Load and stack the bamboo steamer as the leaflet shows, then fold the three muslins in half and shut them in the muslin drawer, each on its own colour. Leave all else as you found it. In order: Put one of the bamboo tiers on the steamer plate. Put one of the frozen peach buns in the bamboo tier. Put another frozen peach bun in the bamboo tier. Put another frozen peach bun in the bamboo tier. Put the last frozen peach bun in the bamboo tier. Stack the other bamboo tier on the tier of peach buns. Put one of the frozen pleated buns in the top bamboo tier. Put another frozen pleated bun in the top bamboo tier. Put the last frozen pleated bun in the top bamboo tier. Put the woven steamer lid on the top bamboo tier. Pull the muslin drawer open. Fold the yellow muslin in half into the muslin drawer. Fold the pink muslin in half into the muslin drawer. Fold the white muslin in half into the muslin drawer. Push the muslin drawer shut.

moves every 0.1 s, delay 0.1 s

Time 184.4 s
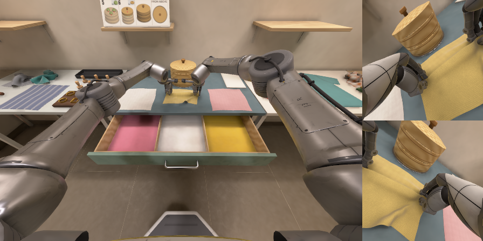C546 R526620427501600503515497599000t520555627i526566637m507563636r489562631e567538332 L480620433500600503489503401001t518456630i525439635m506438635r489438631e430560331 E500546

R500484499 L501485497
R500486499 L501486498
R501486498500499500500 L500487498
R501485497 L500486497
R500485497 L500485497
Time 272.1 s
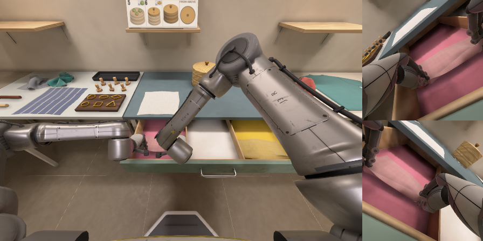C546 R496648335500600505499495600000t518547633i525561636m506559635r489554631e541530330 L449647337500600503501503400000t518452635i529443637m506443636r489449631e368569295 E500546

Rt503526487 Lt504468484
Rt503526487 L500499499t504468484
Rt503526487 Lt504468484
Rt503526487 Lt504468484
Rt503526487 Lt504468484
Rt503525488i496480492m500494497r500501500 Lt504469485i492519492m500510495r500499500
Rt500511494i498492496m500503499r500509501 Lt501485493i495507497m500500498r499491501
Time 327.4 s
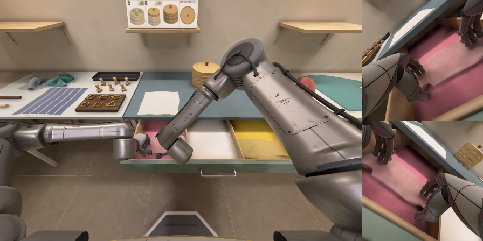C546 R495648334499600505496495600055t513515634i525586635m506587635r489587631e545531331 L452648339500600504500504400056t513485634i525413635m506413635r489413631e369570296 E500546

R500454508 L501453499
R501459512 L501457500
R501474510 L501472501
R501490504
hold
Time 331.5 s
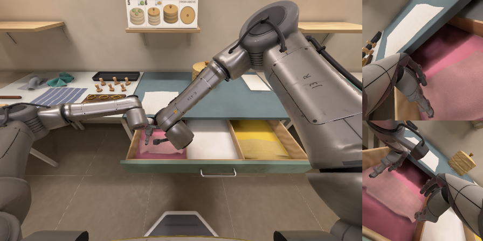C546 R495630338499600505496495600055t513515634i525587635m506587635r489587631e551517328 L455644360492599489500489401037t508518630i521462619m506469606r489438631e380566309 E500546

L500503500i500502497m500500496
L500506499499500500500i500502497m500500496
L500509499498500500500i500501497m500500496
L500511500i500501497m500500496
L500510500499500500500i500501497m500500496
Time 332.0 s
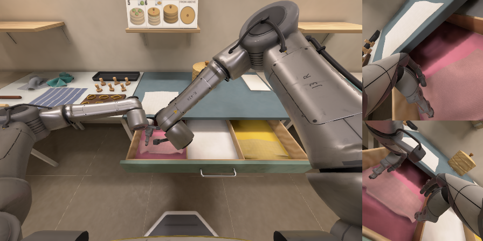C546 R495630338499600505496495600055t513515634i525587635m506587635r489587631e551517328 L455647360492599488500488401035t508518630i521465614m506469600r489438631e380567309 E500546

L501507500499500500500i500501496m500499496
L501504500m500499497
Li500501496m500499496
L501500500500500500500i500501496m500499496
Li500501496m500499496
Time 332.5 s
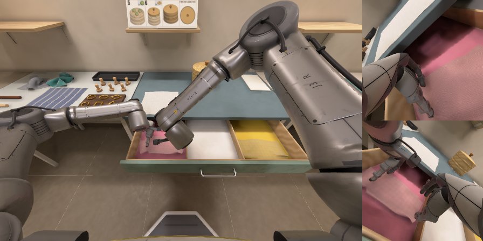C546 R495630338499600505496495600055t513515634i525587635m506587635r489587631e551517328 L455650361492599486500486401035t508518630i521466608m506468593r489438631e381569309 E500546

Li499501496m500499496
Li499501496m500499496
L501500499i500500496m500499496
L501501499i500500496m500499496
L501504499i500500497m500498497
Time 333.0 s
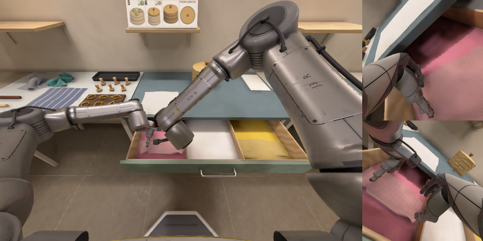C546 R495630338499600505496495600055t513515634i525587635m506587635r489587631e551517328 L455651361492599486500486401035t508518630i520468602m506467587r489438631e381569309 E500546

L501505499i500500496m500498497
L501504498i500500496m500498497
L500502499i500500496m500498497
Li500500496m500498497
Li500500496m500498497
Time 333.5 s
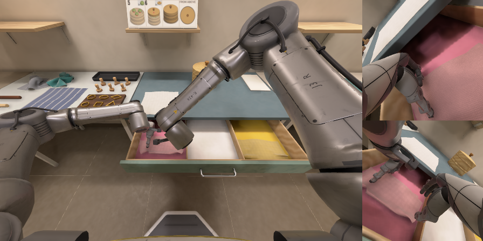C546 R495630338499600505496495600055t513515634i525587635m506587635r489587631e551517328 L455653361492599486500486401037t508518630i520467593m506462580r489439631e382570309 E500546

Li500499497
Li500499497
Li500499497
L500500498i500499496
Li500499496
L498500497i500499497
L496500496i501499497
L495500496i501499497
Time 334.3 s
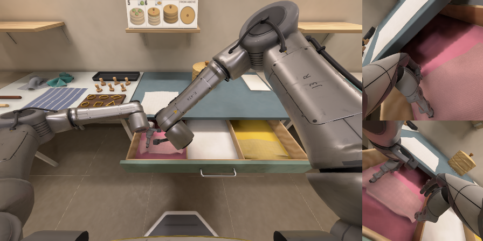C546 R495630338499600505496495600055t513515634i525587635m506587635r489587631e551517328 L454652360492599486500486401039t508518630i520465586m506462578r489439631e381570309 E500546

L496500496i500499497
L496500496i500499497
L496500496i500499497
L496500495i500498497
L496500495i500498497
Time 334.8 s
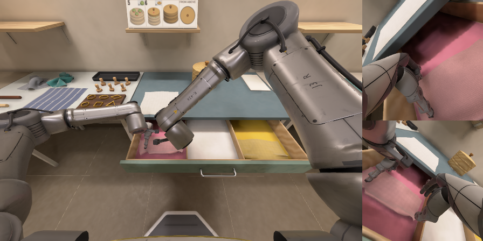C546 R495630338499600505496495600055t513515634i525587635m506587635r489587631e551517328 L452652359492599486500486401040t508518630i521464581m506462578r489439631e379570307 E500546

L497501496
L497501497
L498501497
L498500497
hold
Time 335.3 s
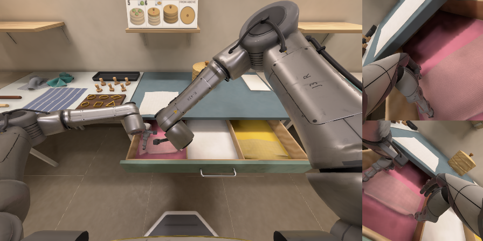C546 R495630338499600505496495600055t513515634i525587635m506587635r489587631e551517328 L450653357492599486500486401041t508518630i521462578m506462578r489440630e378569306 E500546

hold
hold
L500500498
L499500497
L498500496
L498500495
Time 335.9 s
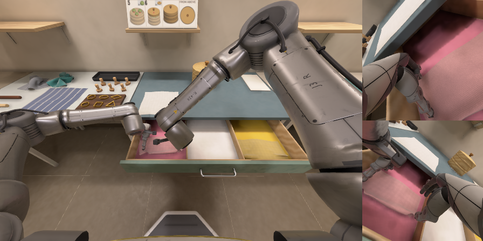C546 R495630338499600505496495600055t513515634i525587635m506587635r489587631e551517328 L450653357492599486500486401041t508518630i521462578m506462578r489439631e377569305 E500546

L498500494
L499500494
L499500495
L499500497
hold
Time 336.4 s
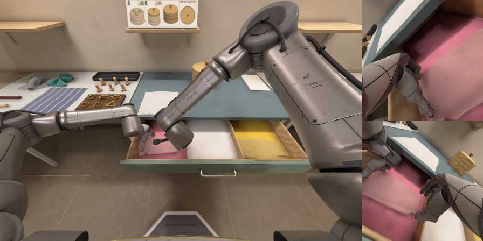C546 R495630338499600505496495600055t513515634i525587635m506587635r489587631e551517328 L449653355492599486500486401041t508518630i521462578m506462578r489439631e376569304 E500546

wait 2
L501498499
L502493499
L502485499
L503478499501500499500
L503473498503500499500
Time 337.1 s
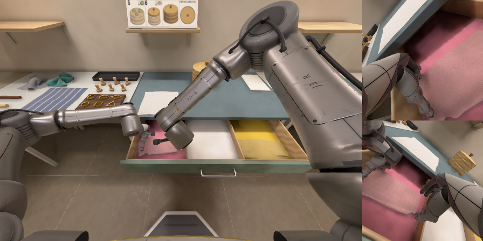C546 R495630338499600505496495600055t513515634i525587635m506587635r489587631e551517328 L449649354492599486500486401041t508518630i521462578m506462578r489438631e375566304 E500546

L503471497505500498500
L503469496506500498500
L503469495506500498500
L502470495505500498500
L502474496504500498500
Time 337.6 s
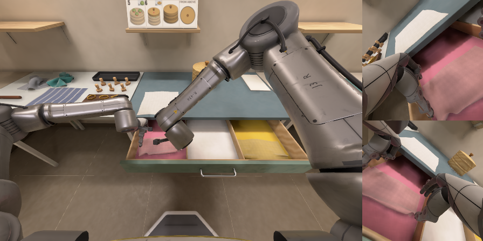C546 R495630338499600505496495600055t513515634i525587635m506587635r489587631e551517328 L450636354496600495500495400041t508518630i521462578m506462578r489438631e372560302 E500546

L501482497503500499500
L501489498
L501496498501500500500
L501498499
hold
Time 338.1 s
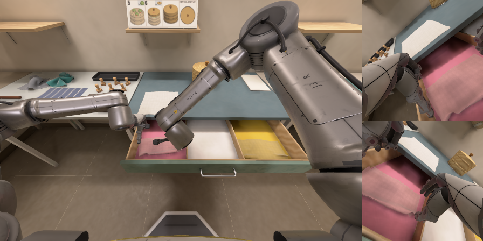C546 R495630338499600505496495600055t513515634i525587635m506587635r489587631e551517328 L450628353498600500500500400041t508518630i521462578m506462578r489438631e370556300 E500546

hold
R501494500t501504500i500497500m500497500r500497500 L499494500t502486504i501496532m500491538r500498500
R500488503t501507500i500493500m500493500r500493500 L498488501502500500500t503482504i504472556m501471557
R499477509502501500500t502510500i500490500m500490500r500490500 L497477504504500499500t503482503i504470549
R499469516503502500500t502510500i500489500m500489500r500489500 L496470507506500499500t502487500i503479522m501480519
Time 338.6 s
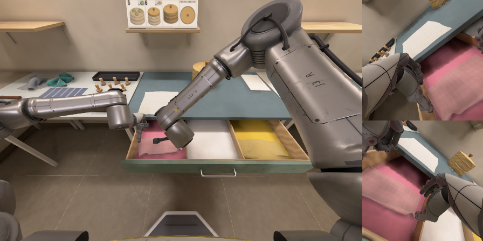C546 R495627339499600505496495600045t514520634i525582635m506582635r489582631e552513327 L450625353498600501500501400041t510504634i523448625m505446627r489436631e369554299 E500546

R498466522503503500500t502510500i500489500m500489500r500489500 L495470513506500499500t502490500i501493504m501498503
R497470527503503500500t502510500i500489500m500489500r500489500e506480492 L495477518505500499500t501493500i500502501
R495478534t502510500i500495500m500495500r500493500 L495483526t501493500
R495485540t500503500i500495500m500495500r500495500 L494488533t501492500
R496489546t500503500i500496500m500496500r500497500 L495490539501500500500t502491500
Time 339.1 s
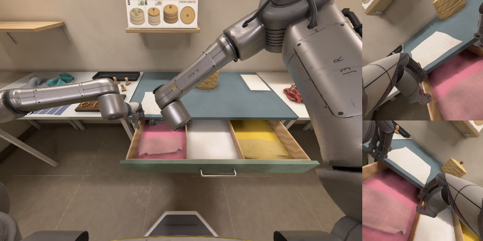C546 R493613354500600510500490600015t516536634i525567635m506567635r489567631e555505324 L447612364500600509500509400036t512489634i525436636m506437635r489436631e368548298 E500546

R497491549t500502499i499497499m500498499 L496492542t502490500e510498513
R498492551t501511497i499494498m500497499 L497493544t502489500
R499494551t500501500i500499500m500499500 L497496544t502489500
R499497550500500501500t500503499i500498500m500499500 L498499544500500500500t502489500
R499500548t500508498i499495499m500497499 L497501543499500500500t502489501
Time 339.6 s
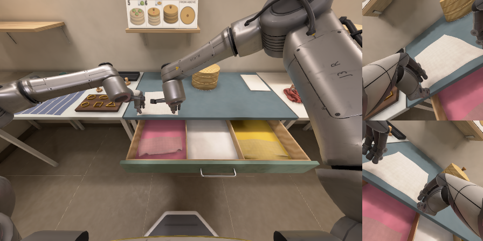C546 R491610379501600509500491600005t517541633i525561635m506563635r489564631e557511326 L444610386500600508500508400020t515473634i525437636m506437635r489436631e374549305 E500546

R499504547499500501500t499498500i500501500m500501500 L497504541499500500500t500497500i500502499m500501500
R498507545499500501500t499495502m500501501 L498506539499500500500t501490497i499507498m500504499
R497509545499500501500i501504501 L498508540499500500500t500497500i500499500m500500501
R497511545499499501500 L498509540499500500500t500496499i500501500m500499500
R499511541499499501500 L498510537499500500500t500490497i500503498m500502499
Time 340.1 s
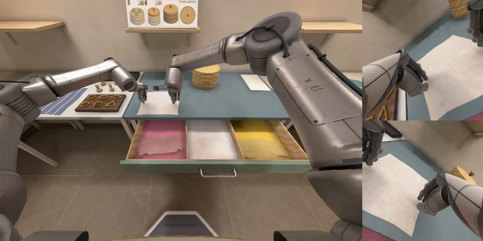C546 R490612401500600506500494600008t517539634i525562635m506563635r489564631e555523330 L443613405500600505500505400005t517461633i524441634m506439635r489436631e383552312 E500546

R502511534499500501500 L498510531t500500501i500498501m500499500
R501508523 L499507521500499500500
R500505514 L501505512
R500502506501500500500 L502502505
hold
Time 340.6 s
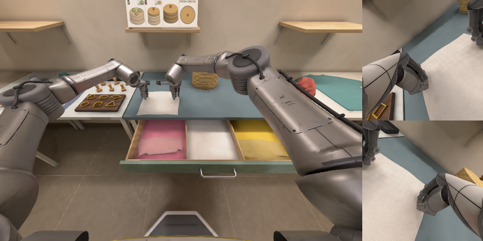C546 R489617417499600503499497600009t516538634i525563635m506563636r489564631e549538332 L442617419500600502500502400009t516462635i524437636m506437635r489436631e393556319 E500546

hold
hold
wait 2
R501499498
R501499497
hold
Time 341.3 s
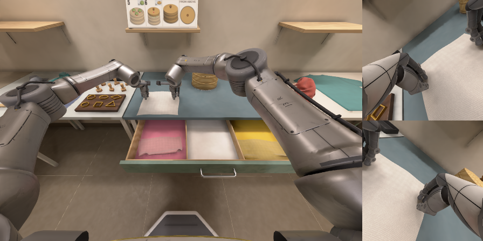C546 R489617417500600503499497600009t516538634i525563635m506563636r489564631e549538332 L442618419500600503501503400009t516462635i524437636m506437635r489436631e393556319 E500546

hold
hold
Lt498513499i500502499m500502500r500502500
Lt497520501i500502500
Lt495530501
hold
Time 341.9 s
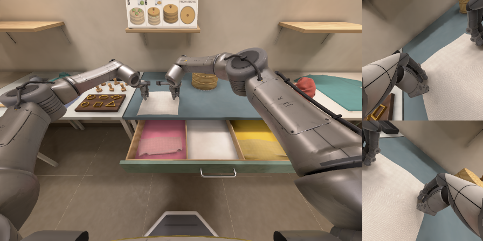C546 R489617417500600503499497600009t516538634i525563635m506563636r489564631e549538332 L442618419500600503501503400022t514477635i524439636m506438635r489438631e393556319 E500546

Lt497516500
Lt498512499
Lt498511498
Lt498511498
Lt499509498
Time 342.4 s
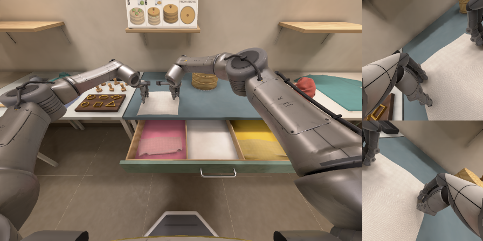C546 R489617417500600503499497600009t516538634i525563635m506563636r489564631e549538332 L442618419500600503501503400048t510503635i524439636m506439635r489438631e393556319 E500546

hold
hold
hold
Rt499492500i500499500m500498500r500498500
Rt497482501
Rt496474501
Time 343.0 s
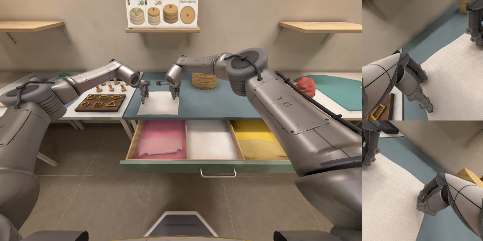C546 R489617417500600503499497600010t516536634i525563635m506563636r489564631e549538332 L442618419500600503501503400055t509510633i524439636m506439635r489438631e393556319 E500546

Rt496475501
Rt497482500
Rt498487500
Rt498488499
Rt498487498
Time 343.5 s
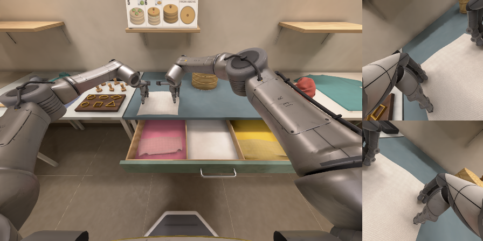C546 R489617417500600503499497600044t510501636i525562635m506561636r489562631e549538332 L442618419500600503501503400055t509510633i524439636m506439635r489438631e393556319 E500546

hold
hold
R501500499t500498499 L501499499
R501501499 L501501499
R501504499 L502503499
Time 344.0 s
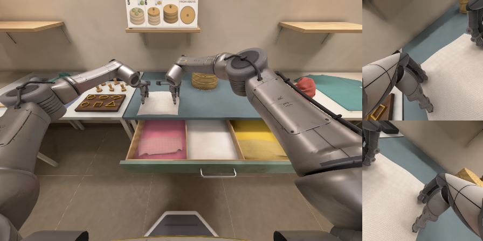C546 R489618417500600503499497600055t509491633i525562635m506561636r489562631e549538332 L442618420500600503501503400056t509510633i524439636m506439635r489438631e393556319 E500546

R501505499 L502505499
R501505499 L502505499
R501503498 L502503499
R501501498
hold
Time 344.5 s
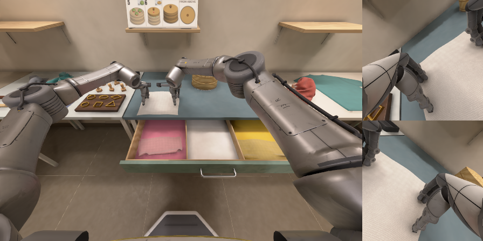C546 R489620417500600503499497600055t509490633i525562635m506561636r489562631e548540332 L443620420500600503501503400056t509510633i524439636m506439635r489438631e394557319 E500546

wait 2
R500500498 L501500498
R500501498 L501501498
R501503498 L501502499
R501503499 L502502499
R501503499 L502502499
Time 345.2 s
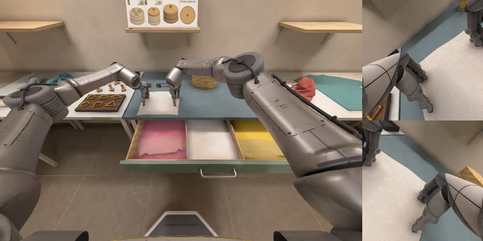C546 R489621417500600503499497600055t509490633i525562635m506561636r489562631e548541332 L443621420500600503501503400056t509510633i524439636m506439635r489438631e394558319 E500546

R501502498 L501501498
hold
hold
hold
Lt501492501
Lt503482503
